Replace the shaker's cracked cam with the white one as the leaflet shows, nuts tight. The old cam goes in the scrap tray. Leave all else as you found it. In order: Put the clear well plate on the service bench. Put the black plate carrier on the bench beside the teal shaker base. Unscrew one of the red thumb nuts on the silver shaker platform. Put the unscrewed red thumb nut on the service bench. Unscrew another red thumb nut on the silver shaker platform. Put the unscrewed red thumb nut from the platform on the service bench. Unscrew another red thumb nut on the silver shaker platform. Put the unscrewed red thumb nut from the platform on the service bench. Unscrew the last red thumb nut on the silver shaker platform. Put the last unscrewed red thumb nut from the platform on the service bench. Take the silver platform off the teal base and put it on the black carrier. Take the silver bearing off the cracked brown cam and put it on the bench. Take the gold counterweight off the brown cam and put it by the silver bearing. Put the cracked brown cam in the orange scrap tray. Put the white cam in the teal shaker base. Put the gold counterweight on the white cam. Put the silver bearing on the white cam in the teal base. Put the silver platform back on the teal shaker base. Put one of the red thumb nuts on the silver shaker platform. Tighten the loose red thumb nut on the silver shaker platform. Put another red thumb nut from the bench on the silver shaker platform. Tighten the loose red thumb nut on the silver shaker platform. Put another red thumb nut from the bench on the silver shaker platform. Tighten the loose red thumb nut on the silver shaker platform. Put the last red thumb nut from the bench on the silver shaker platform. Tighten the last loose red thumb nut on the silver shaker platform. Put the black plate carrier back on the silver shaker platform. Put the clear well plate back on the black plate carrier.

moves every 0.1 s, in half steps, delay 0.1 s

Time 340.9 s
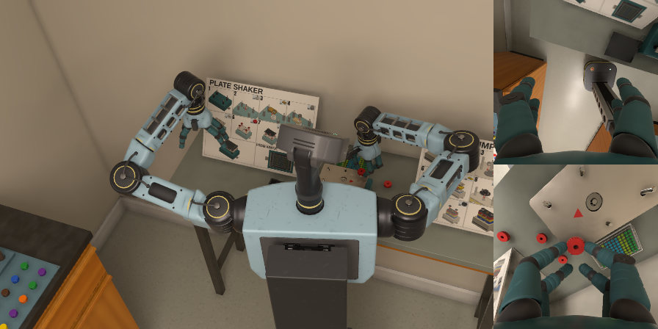C548 R551875574500600501447499585022t519482631i519519631m481512629r481488629e607810522 L426819564499600500599501489111t519566631i519434631m481434631r481566631e382799512

hold
R501502497
hold
hold
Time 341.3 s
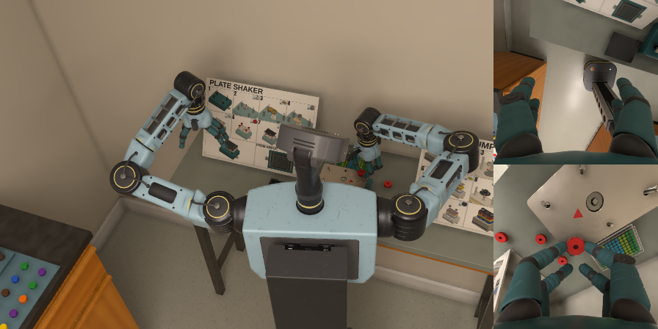C548 R551877574500600501447499585022t519482631i519519631m481512629r481488629e607810522 L426819564499600500599501489111t519566631i519434631m481434631r481566631e382799512

Rt500502499i500496499
Rt500499500i500499500
Rt500498500i500502500m500502500r500498500
Rt500496500i500504500m500505500r500495500
Rt500491500i500509499m500511501r500488501
Rt500493500i500507499m500511501r500488501
Rt500496500i500504499m500509501r500490501
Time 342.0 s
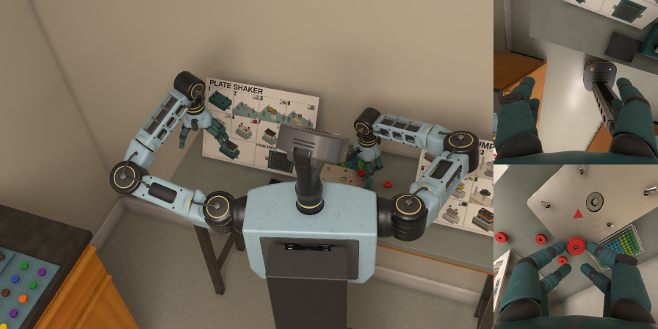C548 R551877574500600501447499585034t519475631i519525631m481519630r481481630e607810522 L426819564499600500599501489111t519566631i519434631m481434631r481566631e382799512

Ri500501500m500506501r500494501
R501500497
hold
hold
R497498495500496500500t500502500i500498500m500498500r500502500
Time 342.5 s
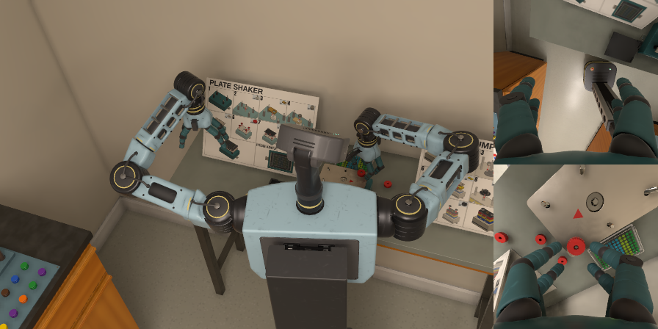C548 R551877574500600501447499585039t519473631i519528631m481526631r481474631e607810522 L426819564499600500599501489111t519566631i519434631m481434631r481566631e382799512

R494498492500492500500t500505499i500493499m500493499r500507499
R486500489500486500500t500501500i500498500m500498500r500502500
R481500487500482500500t500505499i500493499m500494499r500506499
R481502487500482500500t500501500i500498500m500498500r500501500
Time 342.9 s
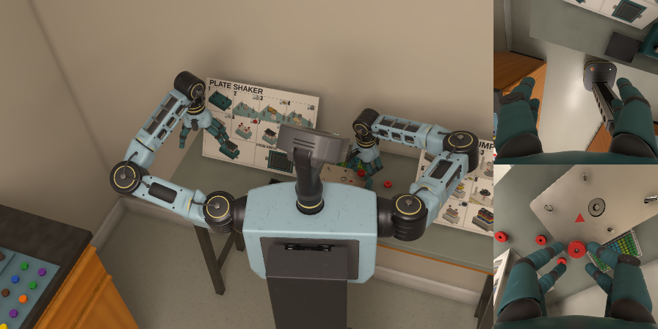C548 R550877573500600501442499582032t519476631i519524631m481523630r481477630e606810522 L426819564499600500599501489111t519566631i519434631m481434631r481566631e382799512

R485502487500486500500t500504499i500494499m500494499r500506499
Rt500499501i500502501m500502501r500498501
hold
Ri500503501m500504501
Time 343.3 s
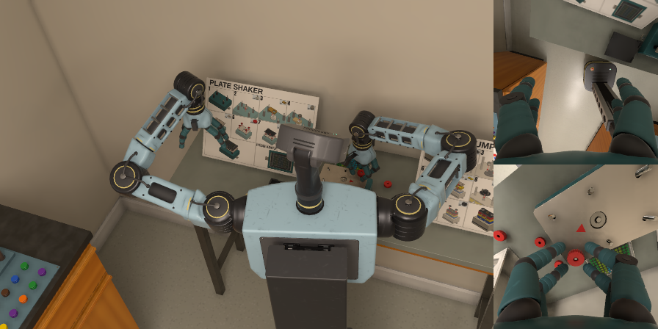C548 R547877572500600501436499577029t519477631i519522631m481521631r481479631e605810523 L426819564499600500599501489111t519566631i519434631m481434631r481566631e382799512

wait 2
Rt500506500i500495500m500495500r500505500
hold
Rt500506500i500494500m500495500r500505500
Rt500506500i500494500m500495500r500505500
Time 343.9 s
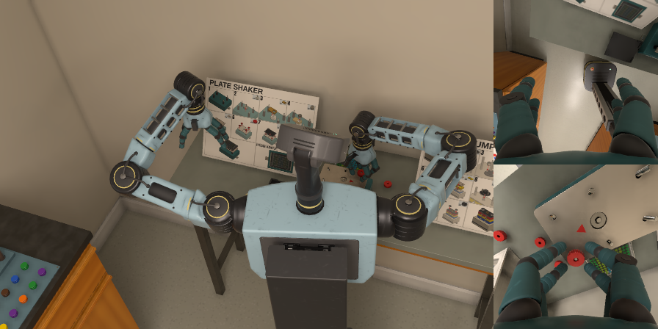C548 R547877572500600501436499577022t519482631i519519631m481519631r481481631e605810523 L426819564499600500599501489111t519566631i519434631m481434631r481566631e382799512

Rt500506500i500494500m500495500r500505500
Rt500506500i500494500m500495500r500505500
Rt500506500i500494500m500495500r500505500
Rt500506500i500494500m500495500r500505500
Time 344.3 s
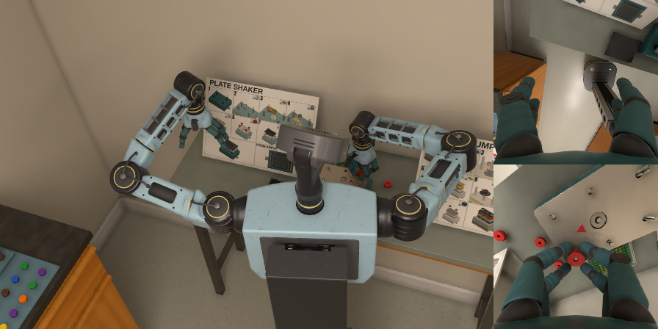C548 R547877572500600501436499577010t519488631i519513631m481514631r481486631e605810523 L426819564499600500599501489111t519566631i519434631m481434631r481566631e382799512

Rt500506500i500494500m500495500r500505500
Ri500494500m500495500r500505500
Rm500495500r500505500
Rt500503499i500497499m500498499r500502499
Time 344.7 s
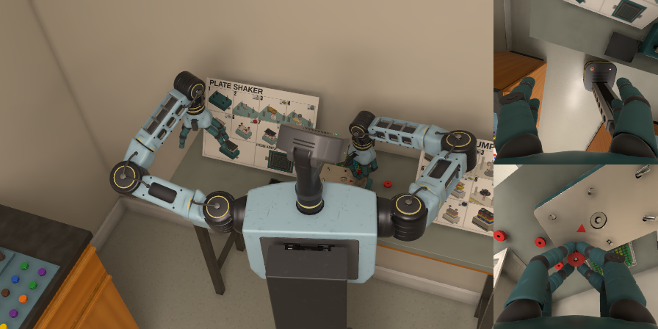C548 R547877572500600501436499577000t519494632i519508632m481509631r481491631e605810523 L426819564499600500599501489111t519566631i519434631m481434631r481566631e382799512

Rt500515492i500479488m500480489r500520489
Rt500524485i500465475m500468477r500533477
Rt500529479i500459465m500461468r500539468
Rr500537469
Rm500464470
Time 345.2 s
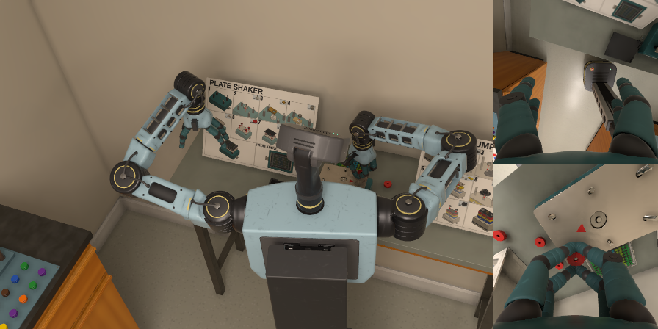C548 R547877572500600501436499577000t519496630i519506631m481504629r481497629e605810523 L426819564499600500599501489111t519566631i519434631m481434631r481566631e382799512

Rt499525482
hold
R499496498
Rm500464469r500534471
hold
Rt499527480i500457462m500462466r500535469
R498498496t499530476i500454454m500459458r500538462
Rt499532473i500452448m500456452r500540456
Rt499534471i500451444m500455448r500541453
